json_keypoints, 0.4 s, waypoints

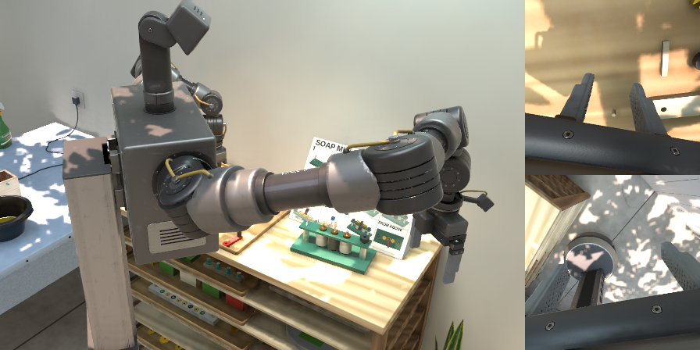R 532 -353 373, 0 0 -100, 0 -100 0, 110. L 290 598 101, 0 -1 -100, -28 96 -1, 44. Base. Camera -66 -1075 1029, 27 84 -47, 95 -30 2
{"right": {"points": [532.4, -353.3, 493.1, 532.3, -288.2, 373.1, 532.2, -418.2, 373.0]}, "left": {"points": [290.3, 598.5, 220.7, 281.1, 628.3, 100.5, 299.2, 566.8, 100.9]}, "base": [0.0, 0.0, 0.000]}

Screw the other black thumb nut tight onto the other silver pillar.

{"right": {"points": [532.6, -353.2, 493.0, 532.5, -288.1, 373.0, 532.4, -418.1, 373.0]}, "left": {"points": [205.9, 712.9, 187.3, 183.0, 735.6, 67.3, 228.4, 690.3, 67.3]}}
